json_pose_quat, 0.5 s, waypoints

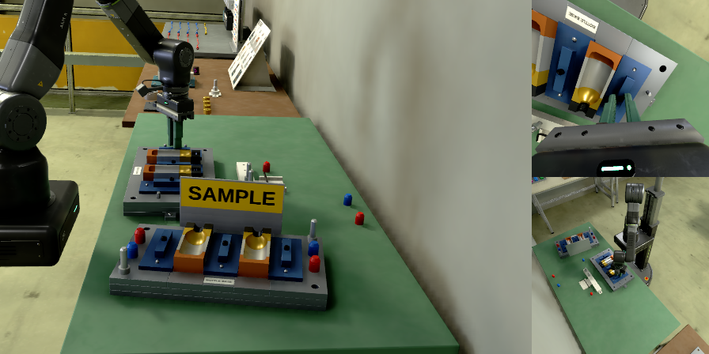R 387 274 932, 0 -1 -100, -52 86 -1, 16. Base. Camera 423 -1146 1412, 13 92 -37, 99 -12 6
{"arm": {"position": [0.387, 0.274, 0.932], "rotation": [0.000, 0.267, -0.964, 0.003], "gripper": 0.016}, "base": [0.000, 0.000, 0.000]}

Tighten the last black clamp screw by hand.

{"arm": {"rotation": [0.001, 0.267, -0.964, 0.004], "gripper": 0.000}}
